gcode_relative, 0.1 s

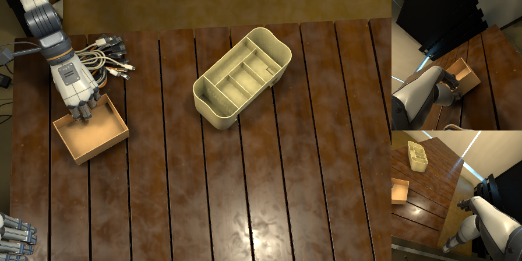R 550 -39 303, 0 0 -100, 79 62 0, 96, tips 15 -12 123, 21 106 124, 4 106 125, -13 107 122, -28 104 102. L 409 244 41, 21 -8 -97, -91 34 -23, 0, tips 15 -39 124, 24 -53 124, 5 -52 125, -10 -40 61, -21 -40 55. Camera 879 44 1266, -19 26 -95, 76 65 2

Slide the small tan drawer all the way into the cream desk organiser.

T2 G91 G1 X0.5 Y-0.4 Z4.3
T2 M100 (ring) 0.0 0.0 -1.0
T2 M100 (little) -0.5 0.2 -1.4
